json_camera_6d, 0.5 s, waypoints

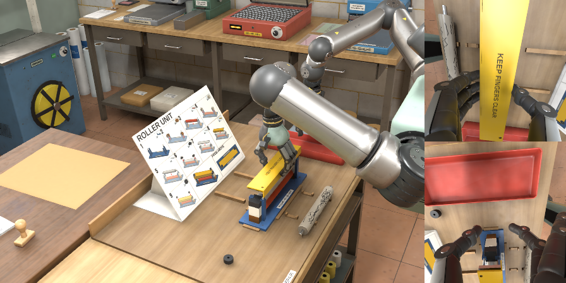R 336 -26 1712, 6 87 49, 86 20 -47, 48, tips 0 -33 145, 23 102 130, 0 32 147, -23 103 129. L 197 76 1542, 11 88 45, -85 -15 50, 48, tips 0 34 144, 23 -32 147, 0 -32 147, -23 -32 147. Base. Camera 1825, -5 -87 -49
{"right": {"position": [0.336, -0.026, 1.712], "rotation": [0.507, -0.445, 0.738, 0.860, 0.205, -0.467], "gripper": 0.048, "thumb": [0.000, -0.033, 0.145], "index": [0.023, 0.102, 0.130], "middle": [0.000, 0.032, 0.147], "ring": [-0.023, 0.103, 0.129]}, "left": {"position": [0.197, 0.076, 1.542], "rotation": [-0.509, 0.444, -0.737, -0.853, -0.146, 0.501], "gripper": 0.048, "thumb": [0.000, 0.034, 0.144], "index": [0.023, -0.032, 0.147], "middle": [0.000, -0.032, 0.147], "ring": [-0.023, -0.032, 0.147]}, "base": [0.000, 0.000, 0.000]}

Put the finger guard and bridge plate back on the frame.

{"right": {"position": [0.336, -0.026, 1.712], "rotation": [0.507, -0.446, 0.738, 0.860, 0.205, -0.467], "gripper": 0.048, "thumb": [0.000, -0.033, 0.145], "index": [0.023, 0.103, 0.130], "middle": [0.000, 0.032, 0.147], "ring": [-0.023, 0.103, 0.129]}, "left": {"position": [0.197, 0.080, 1.544], "rotation": [-0.509, 0.448, -0.735, -0.853, -0.150, 0.499], "gripper": 0.033, "thumb": [0.000, 0.007, 0.136], "index": [0.023, -0.016, 0.143], "middle": [0.000, -0.016, 0.143], "ring": [-0.023, -0.016, 0.144]}, "base": [0.000, 0.000, 0.000]}
